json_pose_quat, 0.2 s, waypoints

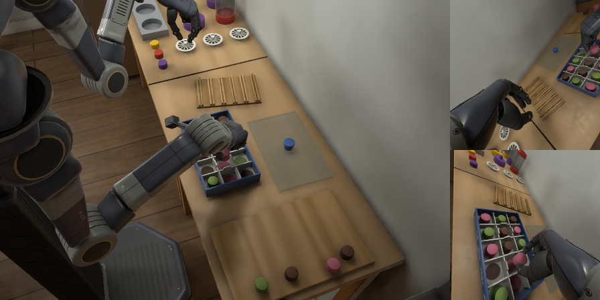R 419 -4 75, 2 2 -100, 66 75 3, 12, tips 15 28 124, 15 66 126, 6 44 71, -10 41 63, -22 39 58. L 399 325 211, 0 0 -100, -94 33 0, 13, tips 15 -33 124, 24 -61 126, 6 -61 126, -10 -40 66, -22 -39 59. Base. Camera 249 -578 852, 18 59 -79, 96 -29 0
{"right": {"position": [0.419, -0.004, 0.075], "rotation": [0.006, 0.356, 0.934, 0.015], "gripper": 0.012, "thumb": [0.015, 0.028, 0.124], "index": [0.015, 0.066, 0.126], "middle": [0.006, 0.044, 0.071], "ring": [-0.010, 0.041, 0.063], "little": [-0.022, 0.039, 0.058]}, "left": {"position": [0.399, 0.325, 0.211], "rotation": [0.002, 0.577, -0.817, 0.000], "gripper": 0.013, "thumb": [0.015, -0.033, 0.124], "index": [0.024, -0.061, 0.126], "middle": [0.006, -0.061, 0.126], "ring": [-0.010, -0.040, 0.066], "little": [-0.022, -0.039, 0.059]}, "base": [0.000, 0.000, 0.000]}

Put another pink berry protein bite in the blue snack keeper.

{"right": {"position": [0.418, -0.006, 0.073], "rotation": [0.006, 0.355, 0.935, 0.017], "gripper": 0.000, "thumb": [0.015, 0.032, 0.124], "index": [0.015, 0.062, 0.125], "middle": [0.006, 0.043, 0.072]}, "left": {"index": [0.024, -0.060, 0.126], "middle": [0.006, -0.061, 0.125]}}
